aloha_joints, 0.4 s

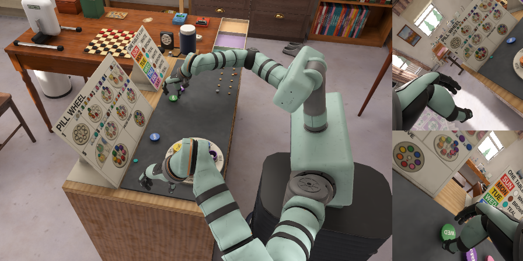R joints 80 69 -46 99 87 -98 87, 649 -279 44, 0 0 -100, 98 -20 0, 47, tips 13 9 105, 18 69 105, 3 69 105. L joints 105 99 -52 116 124 -99 73, 510 299 209, 0 0 -100, -100 7 0, 45, tips 13 -11 105, 18 -69 106, 3 -68 105. Torso joints 114. Camera 325 713 881, 15 -68 -72, -98 -22 1
[1.829, 1.732, -0.916, 2.032, 2.164, -1.721, 1.277, 0.56, 0.013, -0.011, 0.105, 0.018, -0.069, 0.106, 0.003, -0.068, 0.105, 1.399, 1.208, -0.807, 1.723, 1.511, -1.705, 1.521, 0.58, 0.013, 0.009, 0.105, 0.018, 0.069, 0.105, 0.003, 0.069, 0.105, 0.114]

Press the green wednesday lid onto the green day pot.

[1.829, 1.732, -0.916, 2.032, 2.165, -1.721, 1.277, 0.57, 0.013, -0.010, 0.105, 0.018, -0.069, 0.106, 0.003, -0.069, 0.106, 1.361, 1.198, -0.814, 1.730, 1.464, -1.668, 1.521, 0.44, 0.013, 0.015, 0.105, 0.018, 0.063, 0.105, 0.003, 0.063, 0.105, 0.114]
